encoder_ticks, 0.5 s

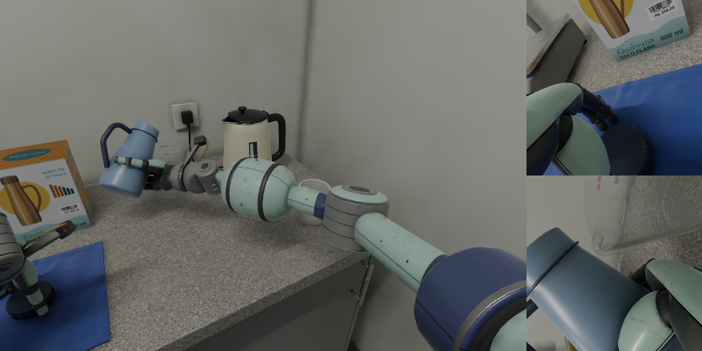R joints 71 25 -75 58 140 -14 66, 794 -38 1065, 31 90 30, 74 -3 -67, 85, tips 15 -7 124, 20 96 126, 3 90 127, -13 93 123. L joints 93 33 -106 98 53 -81 102, 619 167 935, 0 0 -100, -87 -49 0, 84, tips 15 3 125, 24 -97 126, 6 -96 126, -10 -41 63. Torso joints 416. Camera 130 -44 1385, 75 -42 -51, -49 -87 1
2852,2328,1195,2713,3638,1891,2803,85,15,-7,124,20,96,126,3,90,127,-13,93,123,3109,2423,846,3162,2647,1127,3208,84,15,3,125,24,-97,126,6,-96,126,-10,-41,63,416

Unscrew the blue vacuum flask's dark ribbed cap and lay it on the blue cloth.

2856,2331,1188,2717,3637,1893,2808,70,17,23,127,20,83,127,5,68,123,-13,87,124,3197,2468,881,3233,2723,1062,3175,83,15,2,125,24,-96,126,6,-95,126,-10,-41,66,416
